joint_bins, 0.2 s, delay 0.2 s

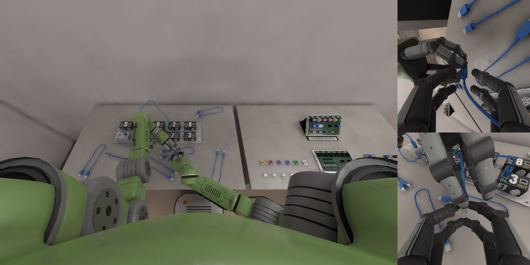R joints -61 -47 70 56 -17 -49 149, 362 135 80, 59 39 -71, 51 -86 -4, 8, tips 19 -10 145, 18 14 145, -18 4 146, -18 -5 145. L joints 13 -7 60 27 96 -149 -88, 401 138 105, -39 -63 -67, 61 37 -70, 27, tips 18 22 146, 18 -21 146, -18 -22 147, -18 21 147. Torso joints 818. Base. Head 0 60. Camera 98 1 848, 49 0 -87, 0 -100 0

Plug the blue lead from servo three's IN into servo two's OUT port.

128 128 128 128 128 128 128 0 128 128 128 128 128 128 128 128 128 128 128 128 128 128 128 128 128 128 128 33 128 126 128 128 129 128 128 130 128 128 126 128 128 128 128 128 128 128
